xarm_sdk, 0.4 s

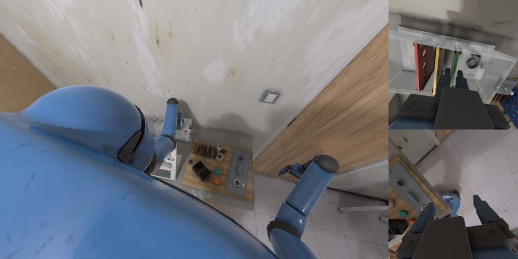R 547 -251 216, 0 0 -100, 0 -100 0, 94. L 490 536 121, 0 0 -100, 42 -91 0, 18. Base. Head 38 55. Camera 87 44 936, 45 35 -82, 62 -79 0
right.set_servo_cartesian([547.1, -251.0, 215.9, 180.0, 0.0, 0.0])
right.set_gripper_position(850)
left.set_servo_cartesian([489.6, 536.3, 121.0, -179.8, 0.0, 25.0])
left.set_gripper_position(161)
base.move(0.0, 0.0, 0.0)
head.move(38.0, 55.0)

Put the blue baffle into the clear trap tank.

right.set_servo_cartesian([547.0, -251.1, 215.9, 180.0, 0.0, 0.0])
left.set_servo_cartesian([490.5, 525.2, 162.1, -179.9, 0.1, 25.0])
